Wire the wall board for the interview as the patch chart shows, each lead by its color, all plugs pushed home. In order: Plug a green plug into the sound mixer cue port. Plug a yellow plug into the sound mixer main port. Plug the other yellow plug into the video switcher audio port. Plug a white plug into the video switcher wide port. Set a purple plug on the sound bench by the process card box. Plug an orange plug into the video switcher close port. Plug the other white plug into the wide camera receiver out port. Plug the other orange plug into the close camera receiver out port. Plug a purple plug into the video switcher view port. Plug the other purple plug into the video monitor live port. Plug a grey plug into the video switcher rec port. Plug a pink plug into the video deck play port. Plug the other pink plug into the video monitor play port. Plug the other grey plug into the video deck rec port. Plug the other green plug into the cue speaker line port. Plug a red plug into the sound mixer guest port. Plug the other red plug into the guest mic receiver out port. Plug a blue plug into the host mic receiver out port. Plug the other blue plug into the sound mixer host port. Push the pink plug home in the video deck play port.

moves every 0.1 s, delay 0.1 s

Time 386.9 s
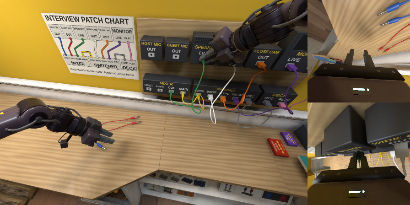C544 R545560372461570560581557486011e616543280 L452631329560579515459514590030e371556257 E498544

hold
hold
hold
hold
hold
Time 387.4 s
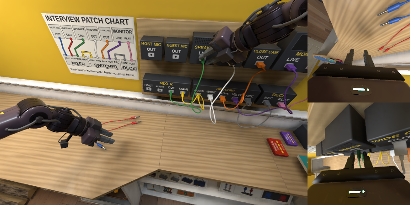C544 R545559372461570560581557486026e616543280 L452631330560579515459514590030e371556258 E498544

hold
hold
hold
R502496495 L502501505501501501500
R504493491500499500500e502495496 L505502512
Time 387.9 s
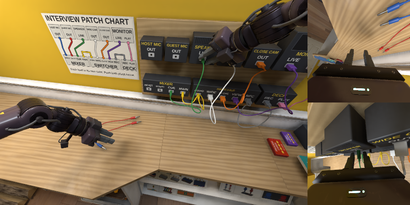C544 R545560372461570560581557486026e616543280 L452632330560579515459514590030e371556258 E498544

R506490489 L509504520501502502500
R508487487e503492492 L511506526502503503500
R507487486 L512508528503503504500
R505487484500499500504e503491491 L512509529503503504500
R503488482500498499500e504490489 L512511530503503503500
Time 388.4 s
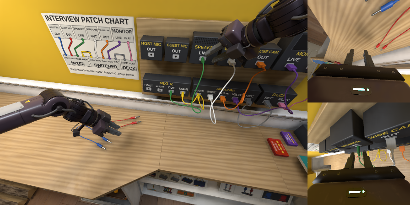C544 R548554366460570559581557487026e618540276 L458635343556581515463509592030e377557270 E498544

R502490481500497499500 L512513530502503503500
R501492480500497499500e504496490 L511515531502503504500
R501492480501497499503 L511516532503503504500
R500494479501496498500 L511518529503502503500
R499497478501495498500 L510519526502502502500
